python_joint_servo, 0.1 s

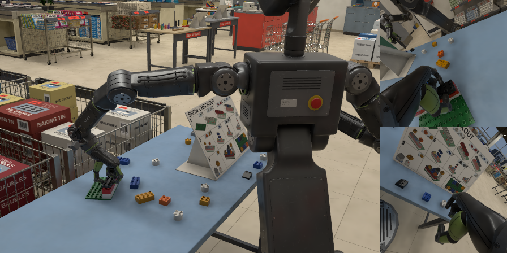R joints 1 40 -31 136 32 -72 6, 310 -117 99, 0 0 -100, 71 71 0, 26, tips 16 18 106, 16 76 108, 6 43 74, -10 40 67, -21 39 60. L joints -1 88 -53 58 139 -81 -150, 135 604 48, -13 1 -99, 18 98 -1, 16, tips 18 -25 107, 18 -66 108, 6 -45 62, -10 -43 56, -22 -42 50. Torso joints 467. Base. Camera -1139 473 748, 93 -12 -35, -12 -99 2
right.servo_j([0.014, 0.705, -0.546, 2.367, 0.565, -1.251, 0.112])
right.gripper.move(0.026)
right.move_thumb(0.016, 0.018, 0.106)
right.move_index(0.016, 0.076, 0.108)
right.move_middle(0.006, 0.043, 0.074)
right.move_ring(-0.010, 0.040, 0.067)
right.move_little(-0.021, 0.039, 0.060)
left.servo_j([-0.012, 1.532, -0.919, 1.010, 2.424, -1.422, -2.617])
left.gripper.move(0.016)
left.move_thumb(0.018, -0.025, 0.107)
left.move_index(0.018, -0.066, 0.108)
left.move_middle(0.006, -0.045, 0.062)
left.move_ring(-0.010, -0.043, 0.056)
left.move_little(-0.022, -0.042, 0.050)
torso.move(0.467)
base.move(0.000, 0.000, 0.000)

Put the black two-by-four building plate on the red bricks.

right.gripper.move(0.027)
right.move_thumb(0.017, 0.018, 0.106)
right.move_ring(-0.010, 0.040, 0.066)
right.move_little(-0.022, 0.039, 0.059)
left.servo_j([-0.009, 1.528, -0.918, 1.009, 2.413, -1.421, -2.608])
left.gripper.move(0.001)
left.move_thumb(0.018, -0.036, 0.102)
left.move_index(0.020, -0.052, 0.101)
left.move_middle(0.006, -0.045, 0.063)
left.move_ring(-0.010, -0.044, 0.055)
left.move_little(-0.021, -0.042, 0.050)
